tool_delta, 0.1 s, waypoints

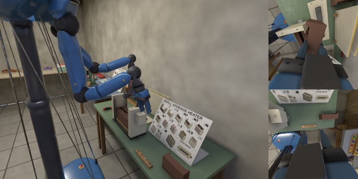R 66 372 728, 29 96 -2, 61 -21 -77, 47. L -20 362 1225, 0 100 0, 99 0 12, 40. Base. Camera 708, 0 32 95, 100 0 0

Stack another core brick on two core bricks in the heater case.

R498501500500500500500 L461530520500500461490 B500500500
